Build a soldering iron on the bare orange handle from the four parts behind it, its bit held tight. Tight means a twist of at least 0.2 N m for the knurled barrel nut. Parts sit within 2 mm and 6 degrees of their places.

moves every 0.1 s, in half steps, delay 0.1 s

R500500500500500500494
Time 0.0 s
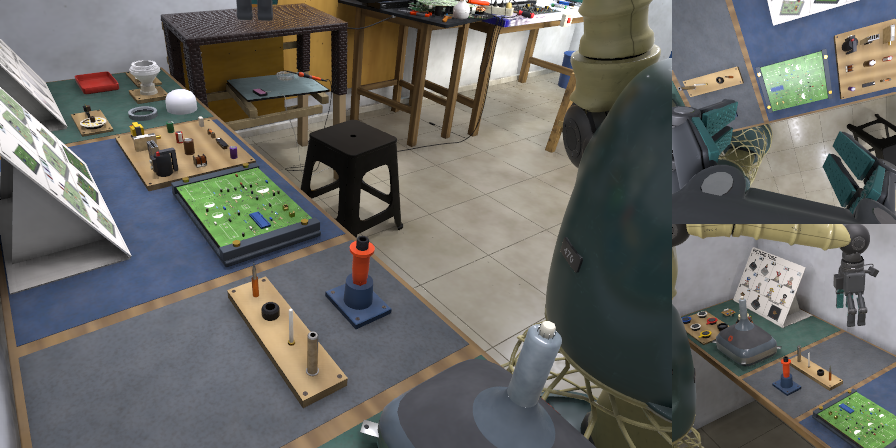C534 R471539460501600500496500600112e590461467

R503508488499498502500
R507520468499496502484
R510534446500492504500
R512550425500488506485
R515558417500486506500
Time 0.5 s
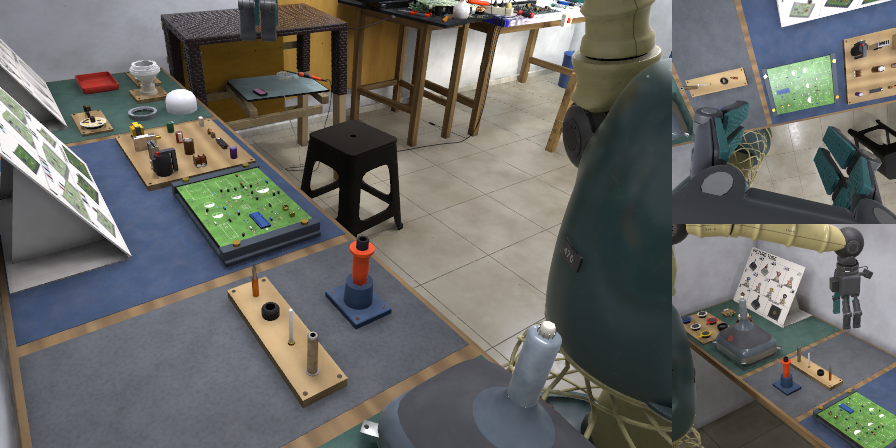C534 R473545451498600500492500600090e591461465

R515560417500486506487
R513560417499486508500
R512562416499486508487
R514562415497486507500
R514564415497486507487
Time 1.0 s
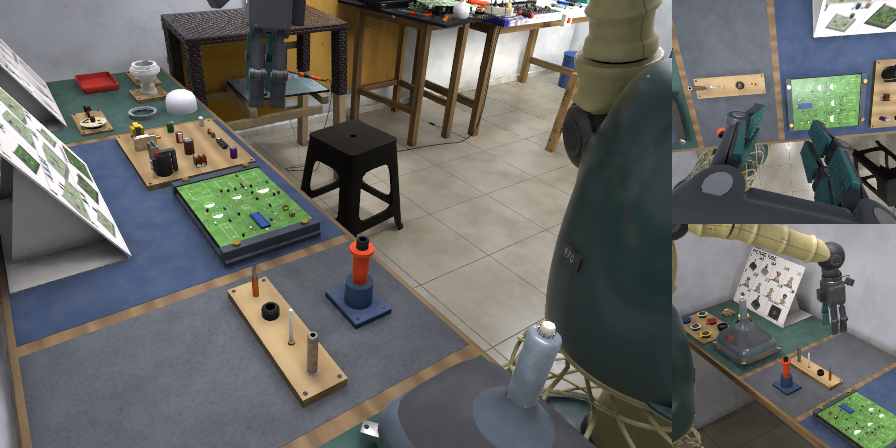C534 R477562429492600499478499598058e591461456

R516564416497486507500
R519562415497486507493
R518564416497486507500
R515566417495486507500
R513570419495486507500
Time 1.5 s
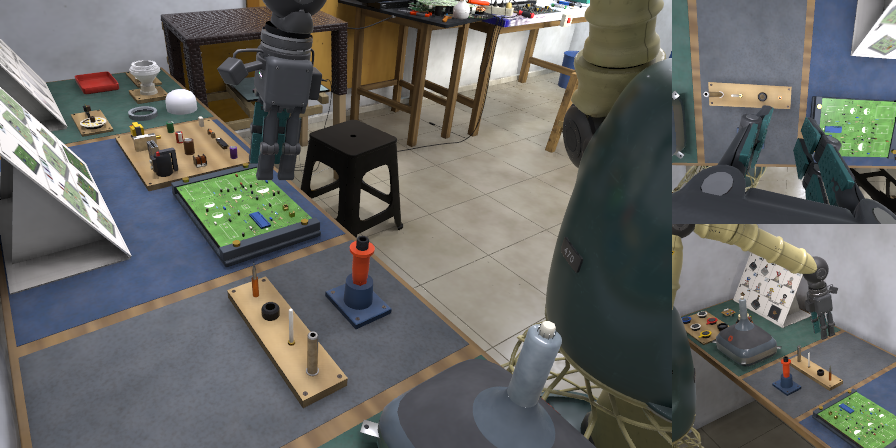C534 R481579406486599496466499594040e588463446

R514572421495486507500
R515572419497484507500
R511570422497484507500
R511570429495486507500
R512570436495488507500
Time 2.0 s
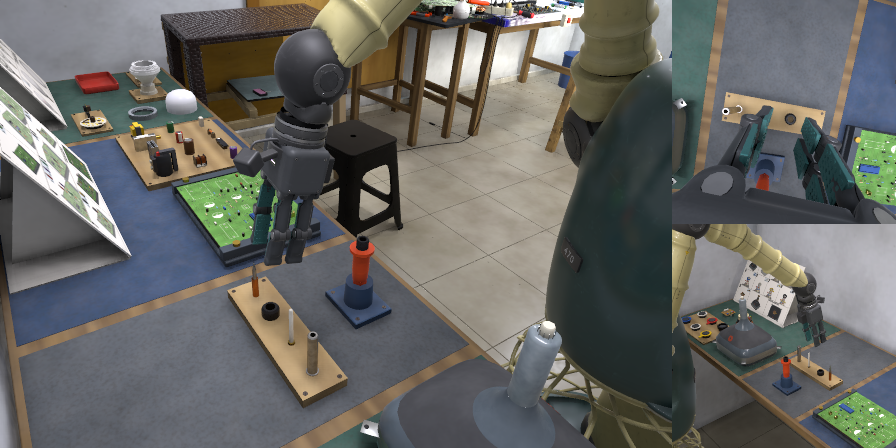C534 R484599384481598491453499588040e580468435

R510560450496490505500
R505544467497492503500
R501526487
R502510496
hold
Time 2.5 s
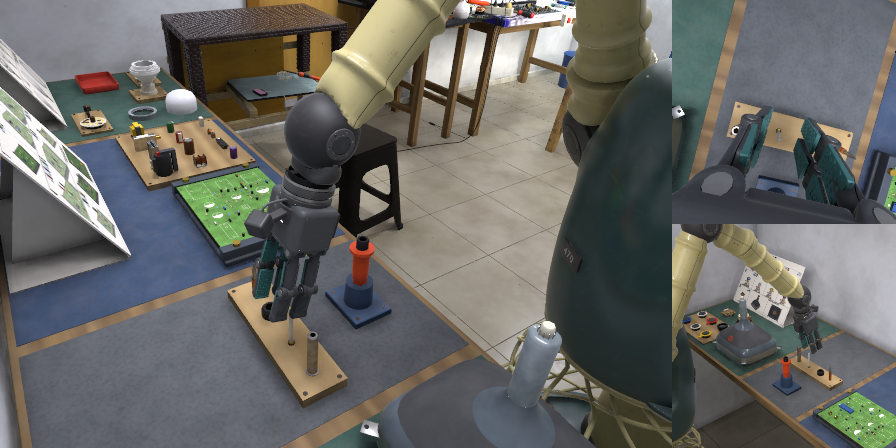C534 R486612375479597487447500585040e573473428

hold
hold
hold
hold
R499516502
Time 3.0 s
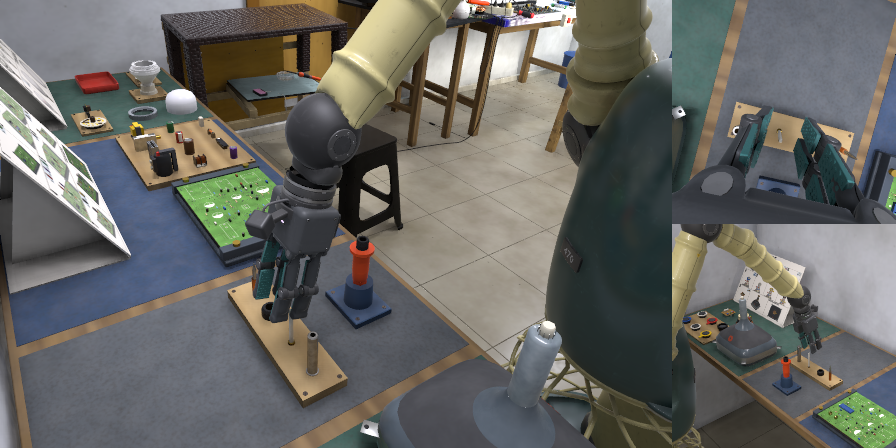C534 R486611375479597487447500585040e573473428

R498532504500500500488
R498542504
R498540504500500500483
R499530502
R500520500
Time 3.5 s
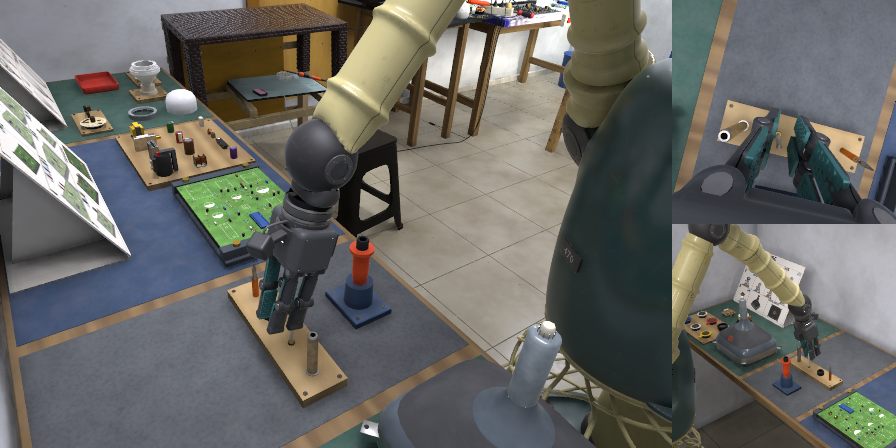C534 R486620376479597487447500585022e568476426

R501510498
hold
R500500500
R500500500500500500478
hold
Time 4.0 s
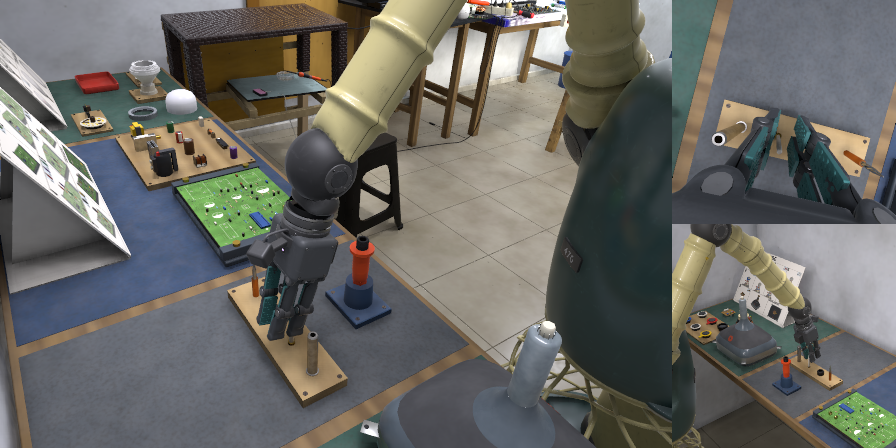C534 R486622376479597487447500585021e567477425

R500498500
hold
hold
hold
R500480500
R502460501
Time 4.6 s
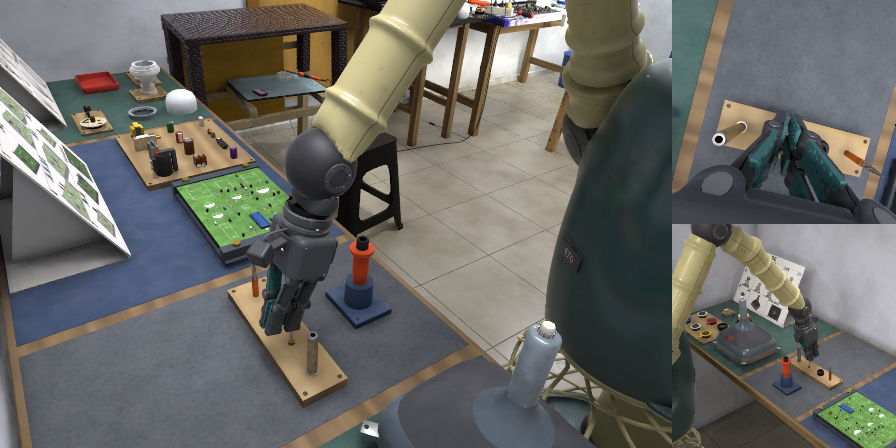C534 R486622375479597486447500585005e567477425

R511436509
R522420520
R531412530
R538412538
R547418544
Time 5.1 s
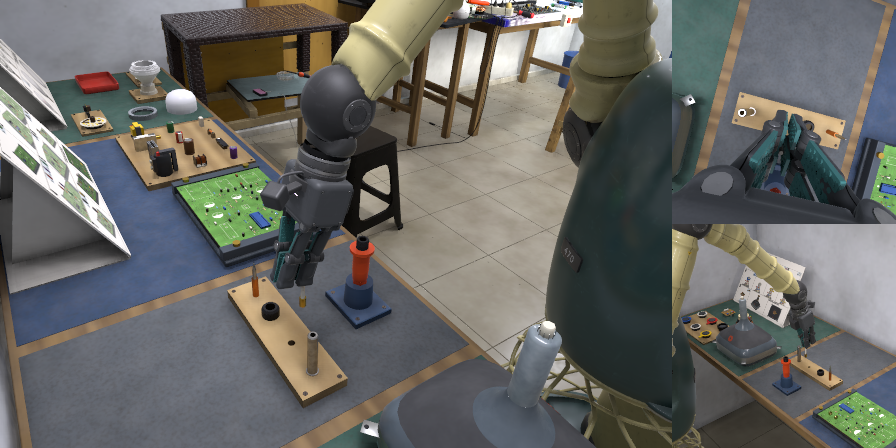C534 R491602381478597487447500585005e579469433

R553426549
R551436548e567470567
R548446546e534480604
R542460544e506490635
R541476546e494500632
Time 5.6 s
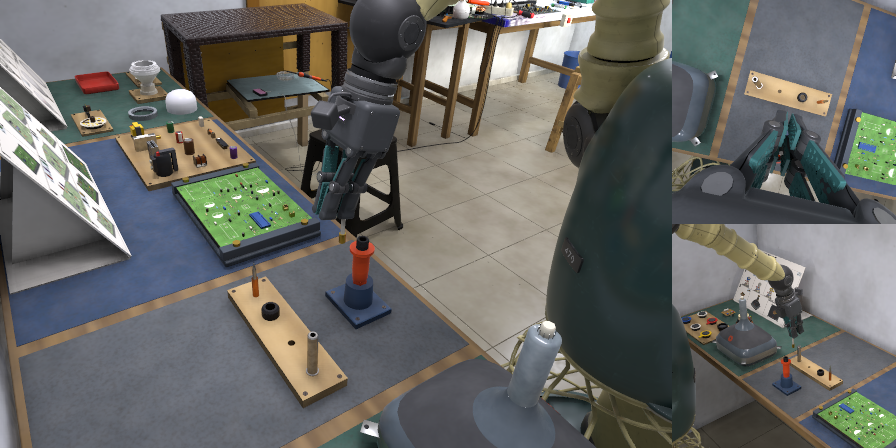C534 R504584393478597487447500585005e597460454

R538496540e493506604
R525518524e491506548
R511530509e489502506
R504528502e489500491
R503518499e492500492
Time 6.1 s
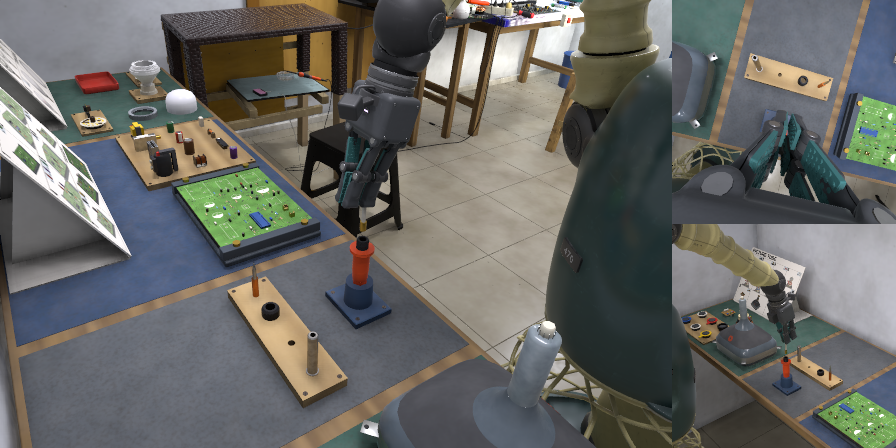C534 R511586400479597487447500585005e595460474

R502508501
hold
hold
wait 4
R500504500
R500508500
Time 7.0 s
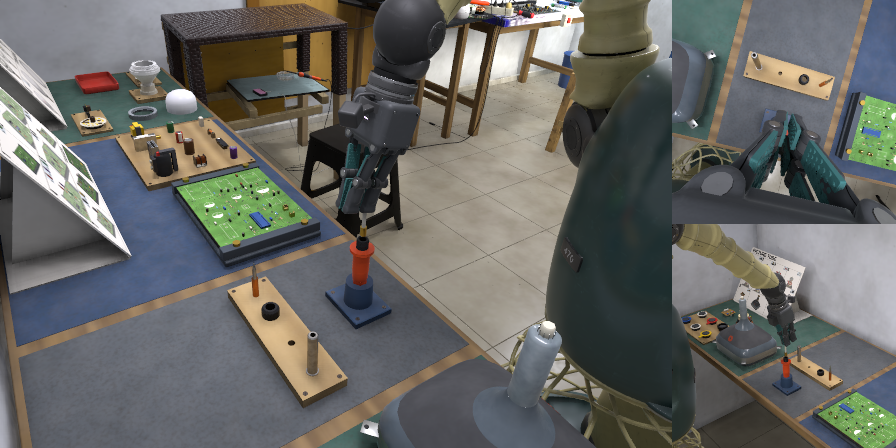C534 R511588400479597487447500585005e594460473

R502508501
R502506501
R502506501
R500508500
R500508500
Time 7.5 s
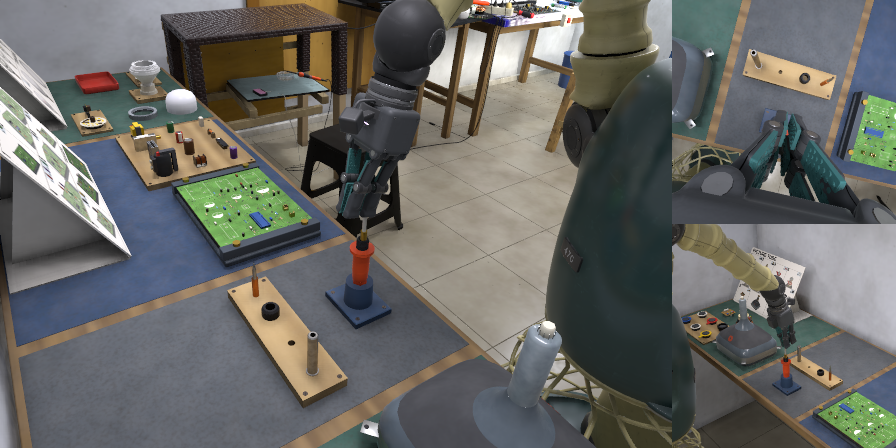C534 R511590401479597487447500585005e594461472

R500508500
hold
R501502498
hold
hold
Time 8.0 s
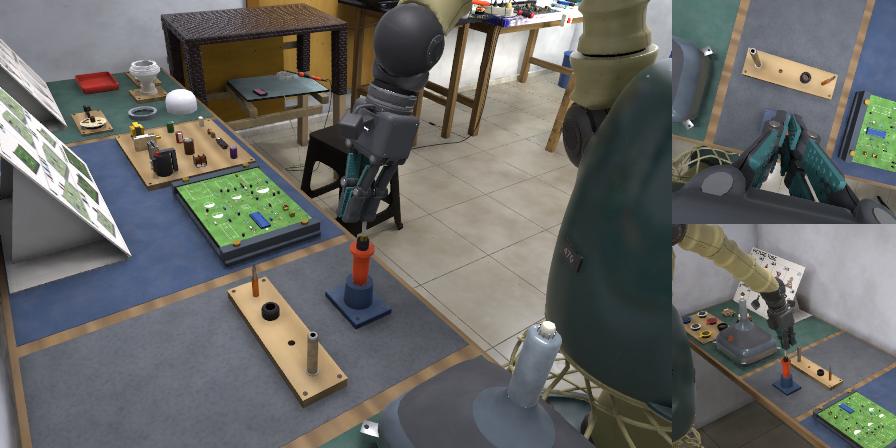C534 R511592400479597487447500585005e593461471

R500508500
R498516499
R498516499
R500510500
hold
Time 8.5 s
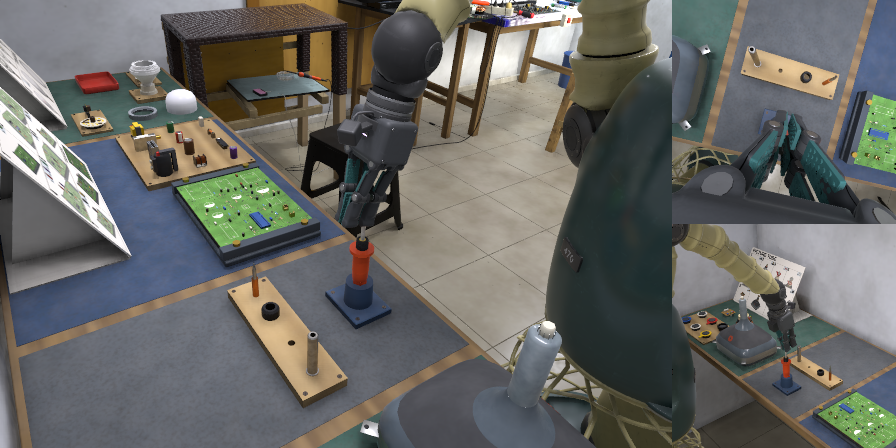C534 R511594400479597487447500585005e592461470

hold
R500504500
R502500501
R502496501
R500494500
R501494498
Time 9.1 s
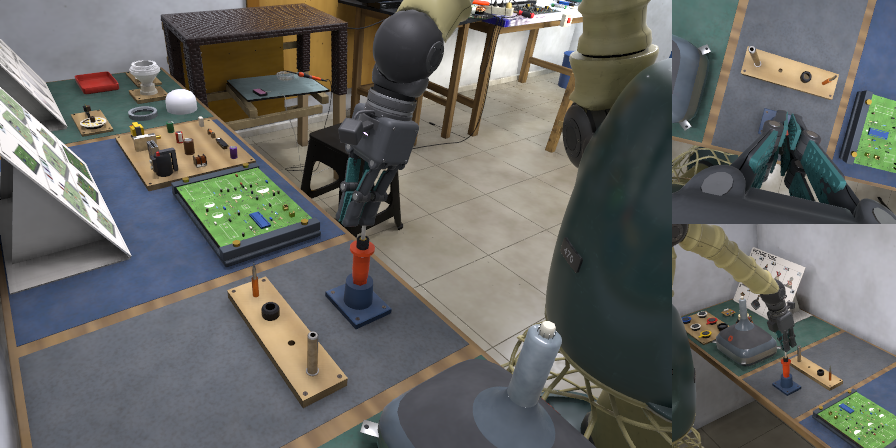C534 R511593401478597487447500585005e592461470

hold
hold
hold
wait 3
R500504500
R502506501
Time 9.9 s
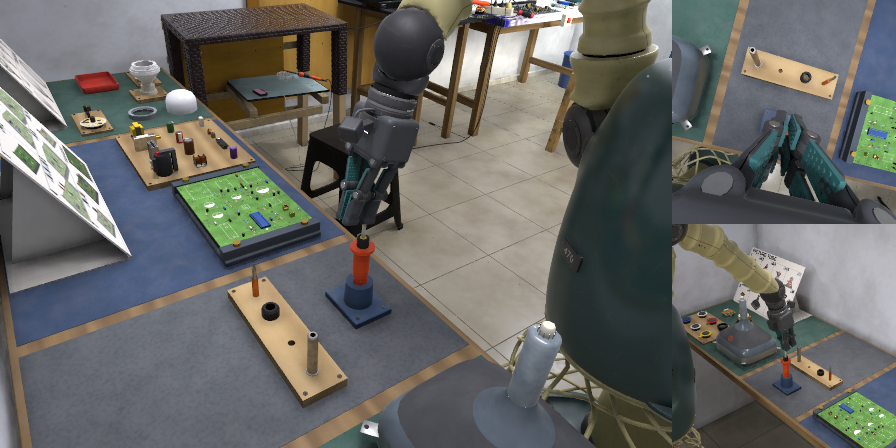C534 R511593400478597487447500585005e592461470

R502506501
R500502500500500500534
hold
hold
hold
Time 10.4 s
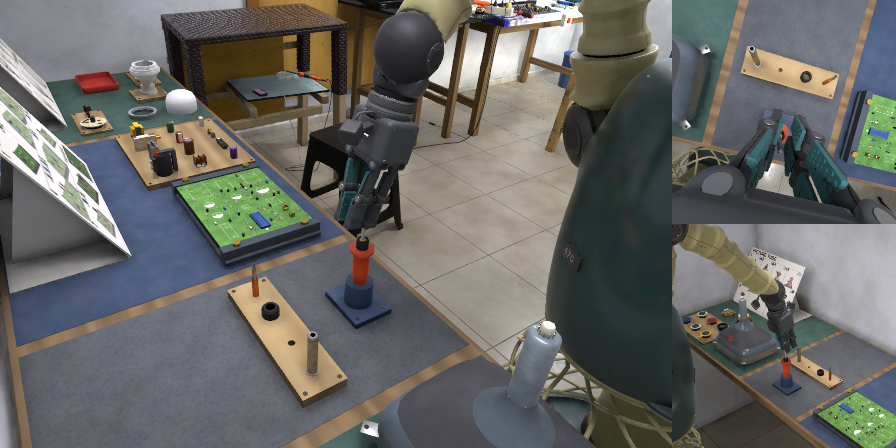C534 R511594401478597487447500585024e592461470

hold
hold
R481498494
R457500488
R434508487
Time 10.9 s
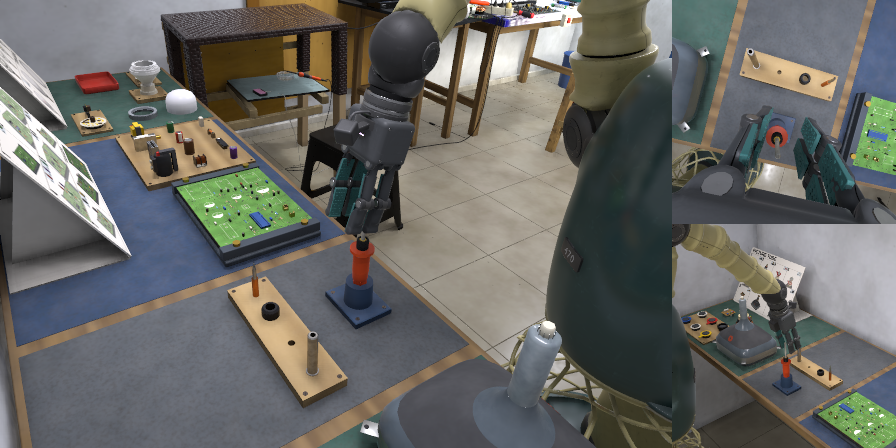C534 R509594400478597487447500585040e591461470

R420518490
R413524496
R409528500
R411530506
R416534508e430536501
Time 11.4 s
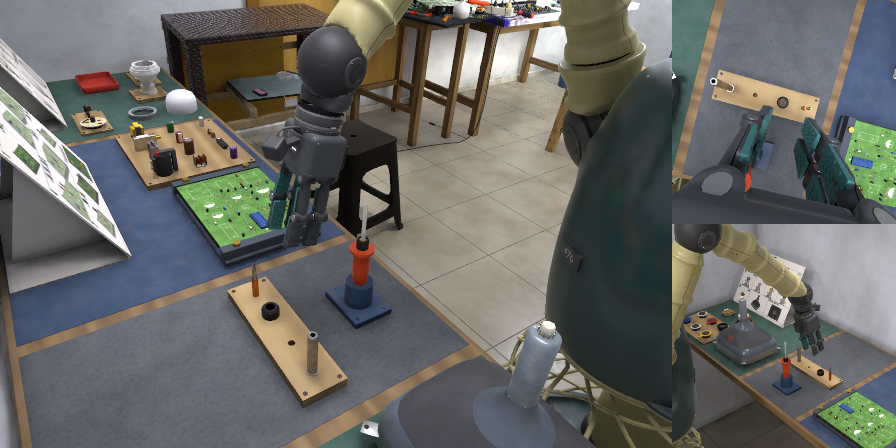C534 R486600398479597487447500585040e573468466

R427538508
R439540507
R460536503
R478528500
R493516501
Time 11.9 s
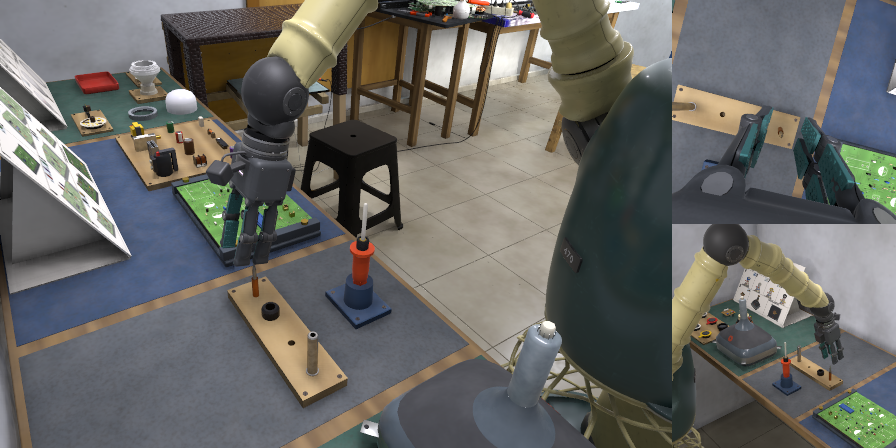C534 R470610400479597487447500585040e556477465

hold
hold
hold
hold
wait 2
R500522500
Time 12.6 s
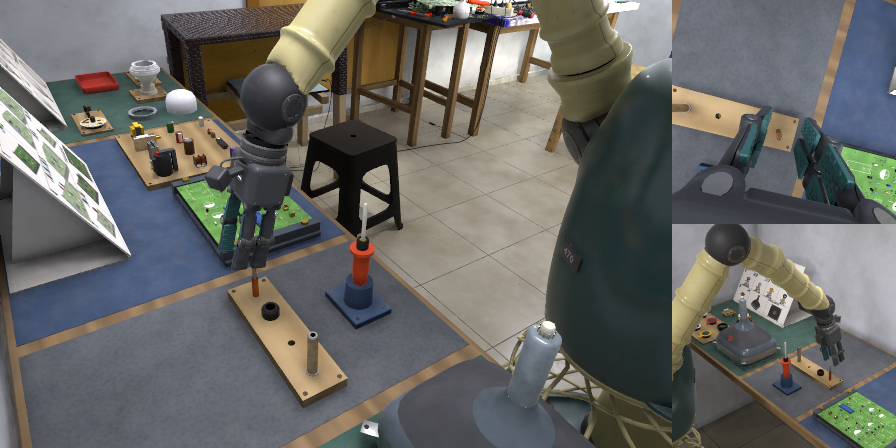C534 R470611400478597487447500585040e555478464

R500546500500500500491
R500558500
R500554500500500500489
R504542502
R502530501
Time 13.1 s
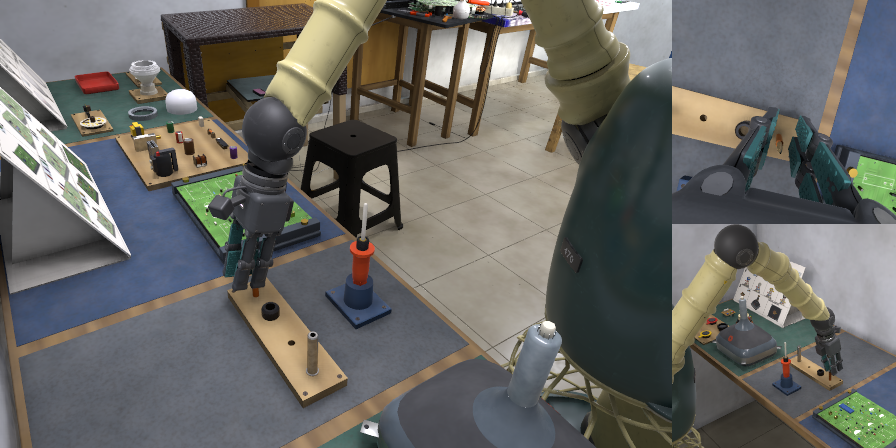C534 R470623400479597487447500585026e550482460

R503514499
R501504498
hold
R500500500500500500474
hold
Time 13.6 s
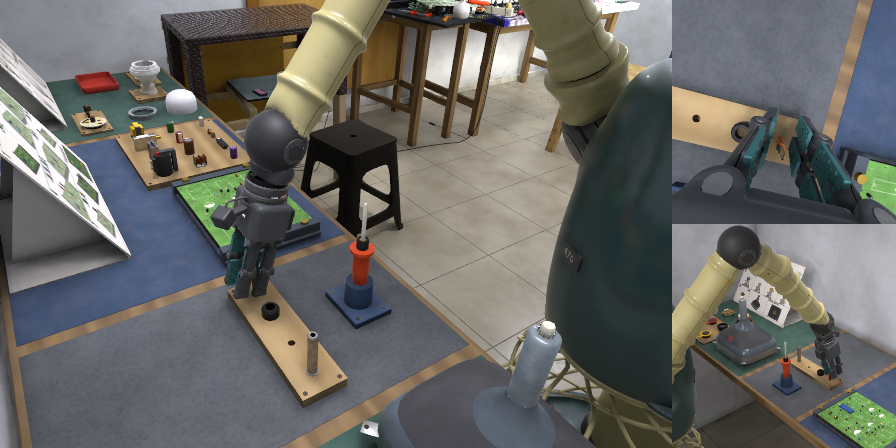C534 R470626400479597487447500585026e548483458

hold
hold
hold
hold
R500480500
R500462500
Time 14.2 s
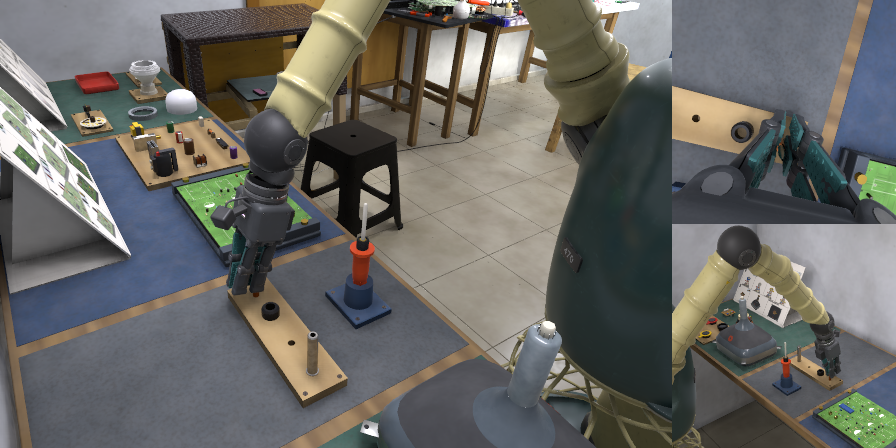C534 R470626400479597487447500585009e548483458

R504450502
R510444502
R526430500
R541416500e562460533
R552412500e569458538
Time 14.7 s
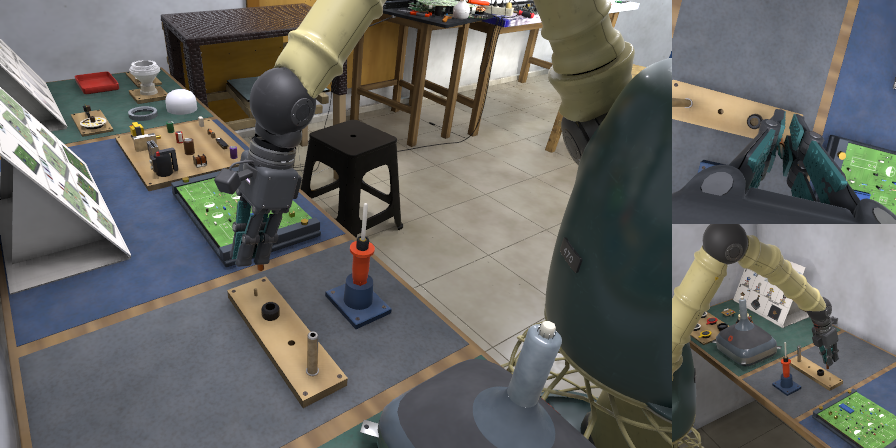C534 R474610401478597487447500585009e557477463

R557418504
R563422500
R566424498
R572426498
R577428498
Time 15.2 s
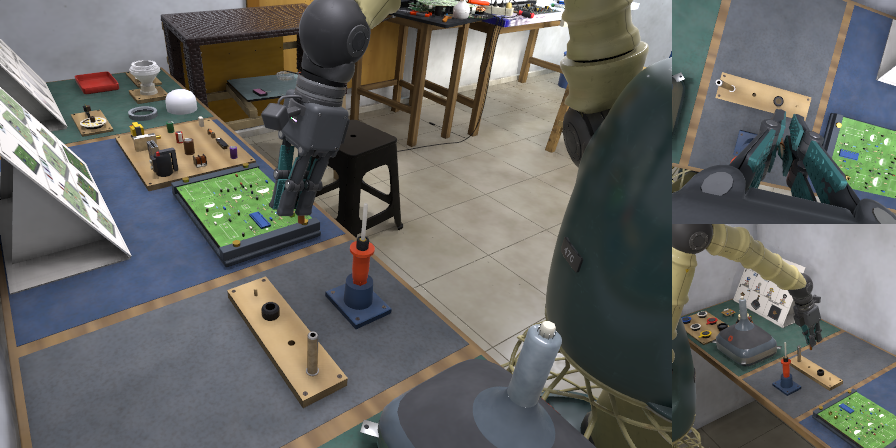C534 R490588401478597487447500585009e577466471

R578436500
R574448499e566486539
R561472500e536498548
R545496502e506506548
R524516499e481510540
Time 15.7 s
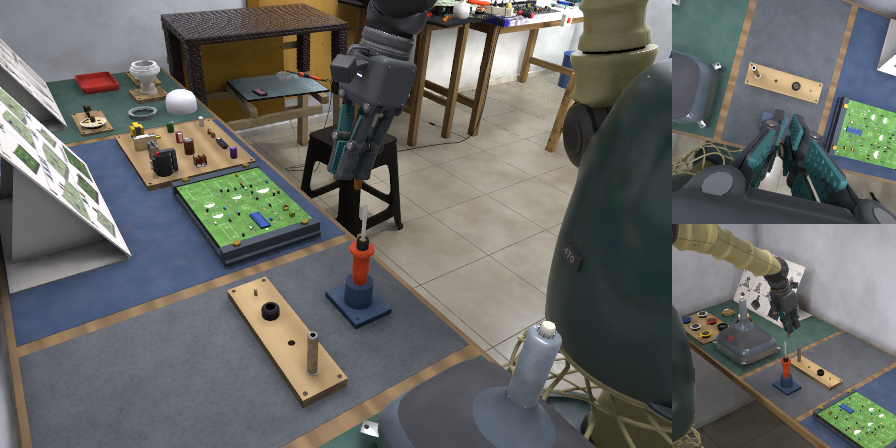C534 R509575401478597487447500585009e597461481

R512528498e467512527
R503526497e468512519
R501518498e477510512
R500508500e488506508
R500502500
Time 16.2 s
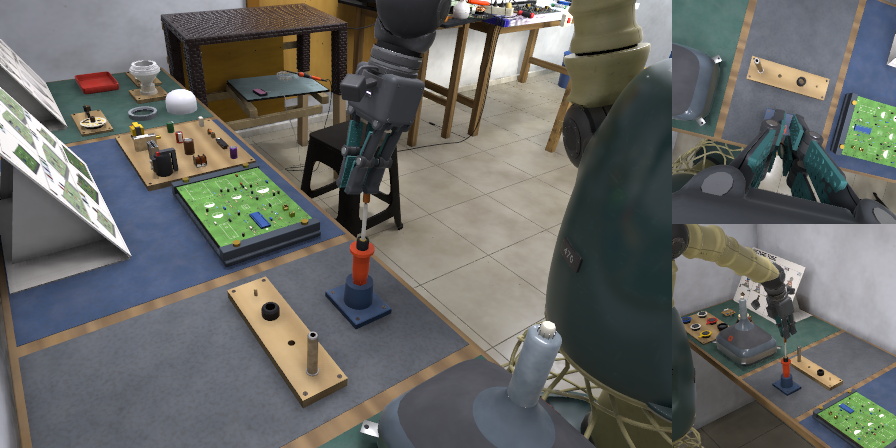C534 R512580401479597487447500585009e591464487

hold
hold
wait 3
R501500498e493502506
R500500496e486506512
R499502497e485508515
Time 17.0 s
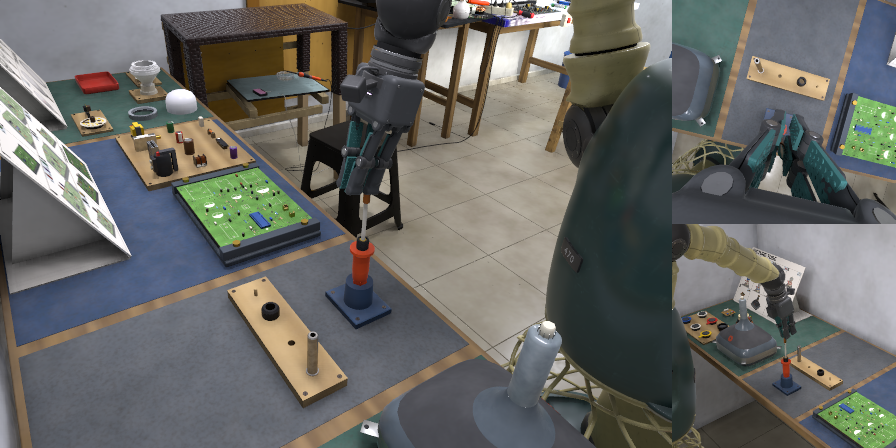C534 R512580400479597487447500585009e590464488

R500506500e485510515
R500508500e483508515
R500508500e483508515
R501508498e483508515
R501508498e484510513
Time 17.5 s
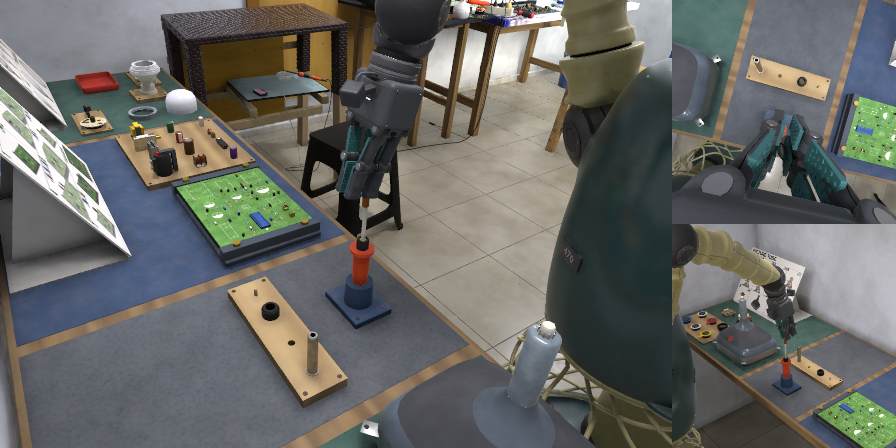C534 R511582400479597487447500585009e585466492

R500506500e490506509
hold
hold
hold
hold
R500512500
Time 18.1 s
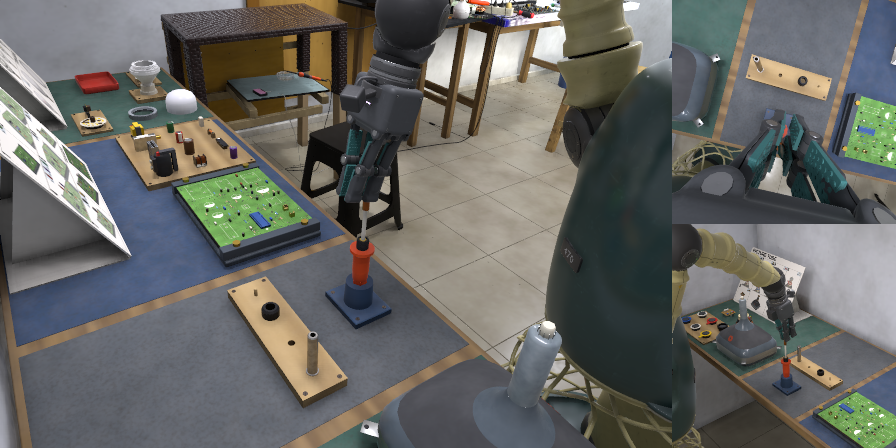C534 R511583400479597487447500585009e583468494

R500522500
R499524497
R501518498
R503514499
R502510501
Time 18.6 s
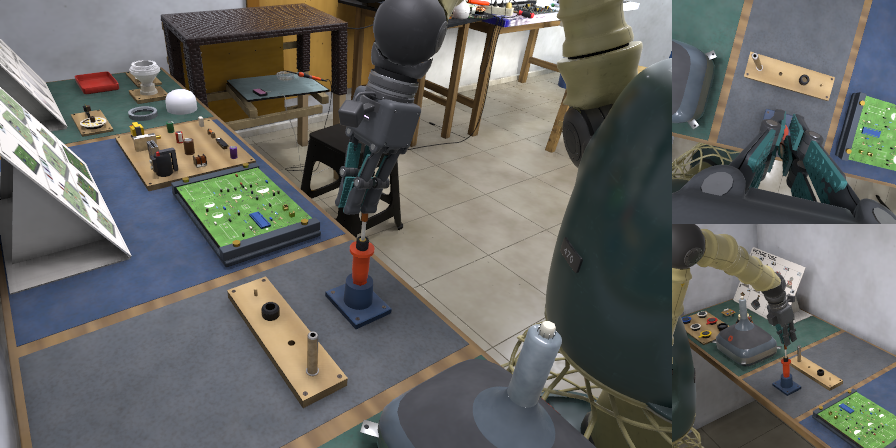C534 R511588400479597487447500585009e581468491

hold
hold
R501504498500500500531
hold
hold
hold
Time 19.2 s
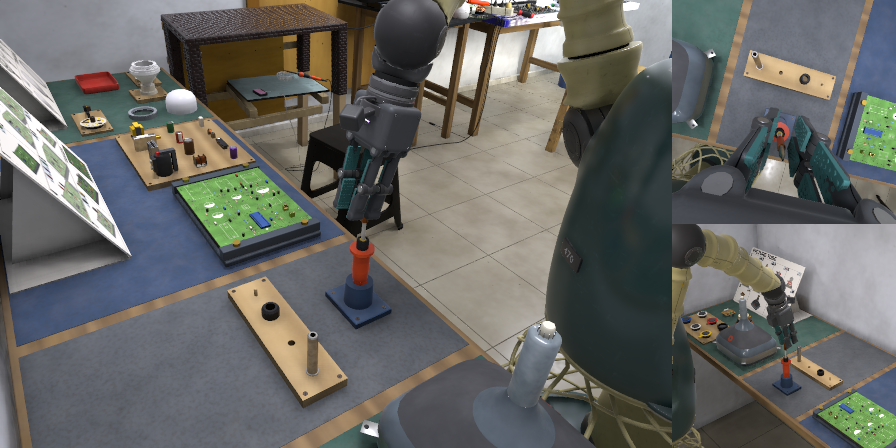C534 R512589400479597487447500585035e581467490

hold
hold
R481496488
R460496470
R446500449500500500504e451512457
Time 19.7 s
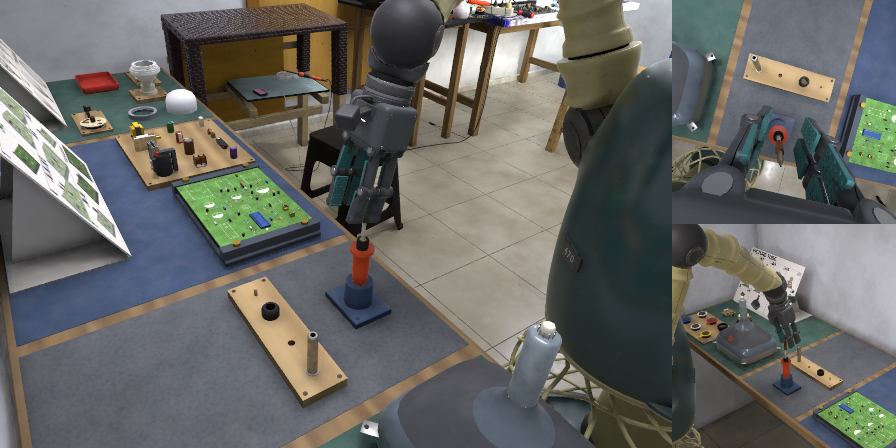C534 R509588398479597487447500585040e580468490

R444508433e442516441
R450520423e442516426
R459534417e446518417
R470546416
R482554419
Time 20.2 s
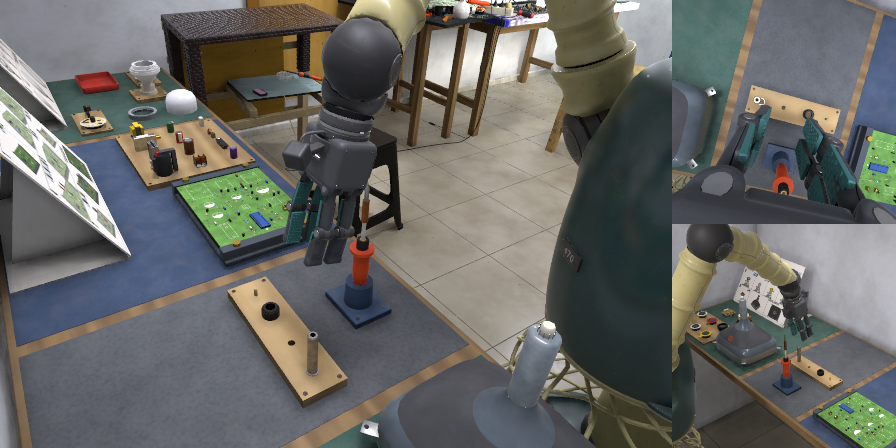C534 R496594379479597487447500585044e565472473

R493556430
R497556445499500502503
R500548465
R501536481499498502497
R503520493
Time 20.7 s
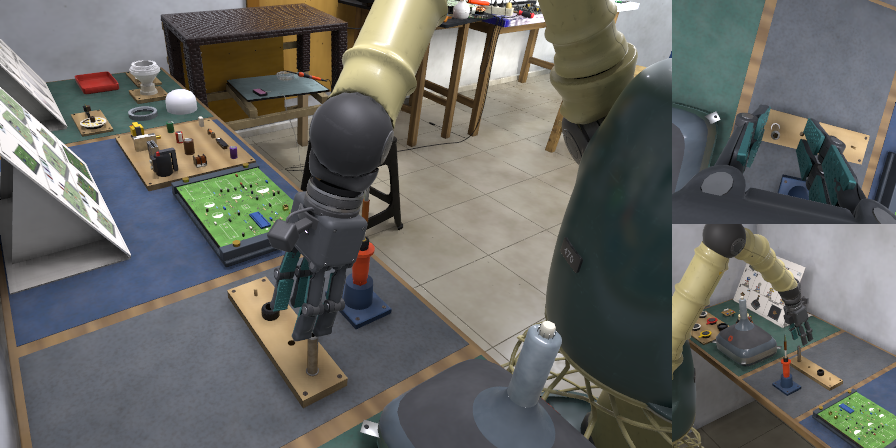C534 R494608364479597487447500585046e557477451

hold
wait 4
R500500500
hold
hold
R499518497e489508495
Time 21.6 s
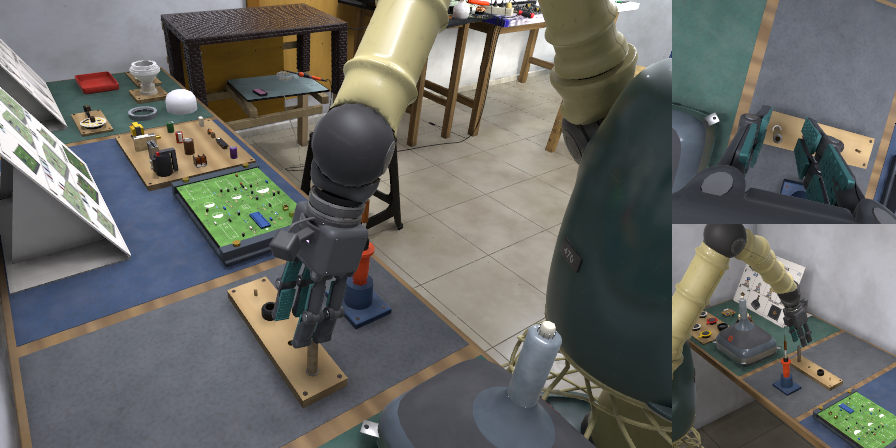C534 R494610363478597487447500585042e557478449

R500536496500500500493
R500548496
R500544496500500500488
R501536498
R499524502
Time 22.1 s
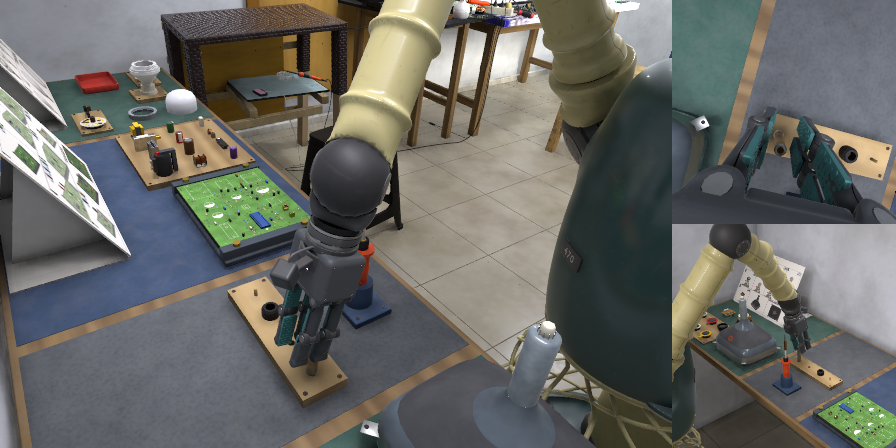C534 R494620362479597487447500585030e553481444

R499512502
hold
hold
R501498498500500500471
hold
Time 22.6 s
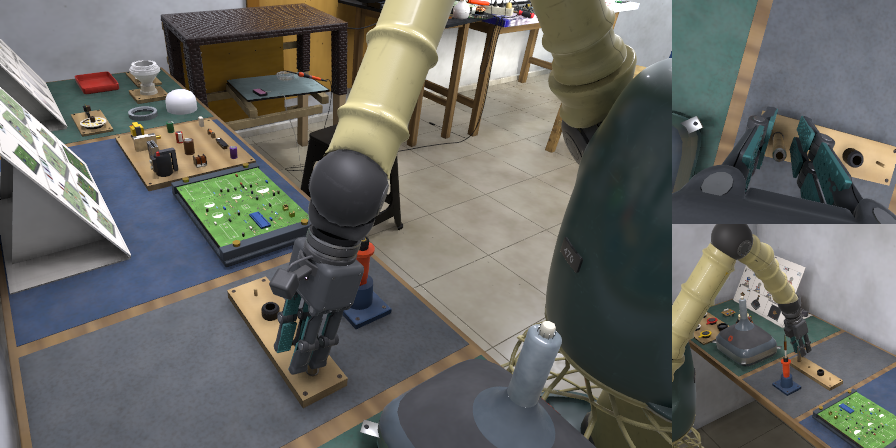C534 R494622363478597487447500585030e552482442

hold
hold
hold
hold
R500482500
R500462500
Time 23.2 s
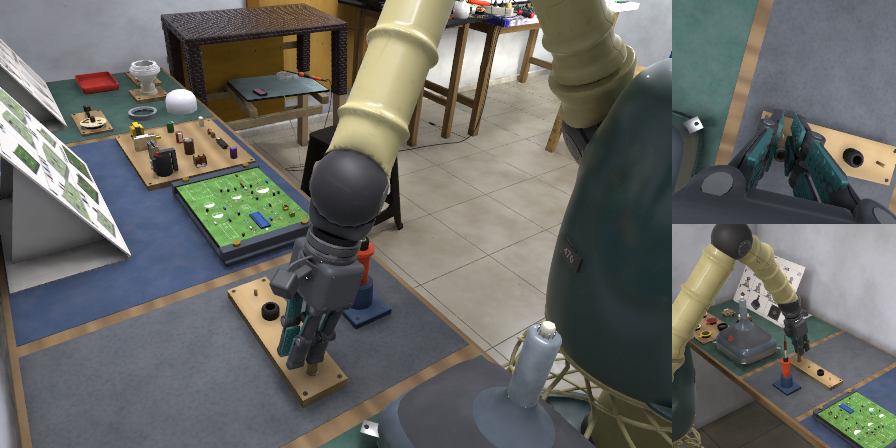C534 R494622362479597487447500585013e552482442

R502446501
R503438503e515484541
R504422506e521480552
R507406514e529474560
R512400523e535472567
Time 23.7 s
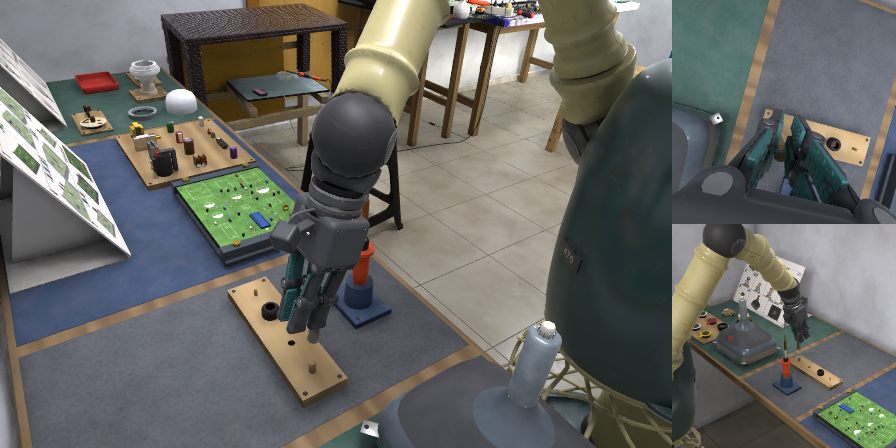C534 R494604363478597487447500585013e557477451

R514400530e540474569
R517404537e544476571
R521408543e546478571
R524410551e548480577
R527412559e551484580
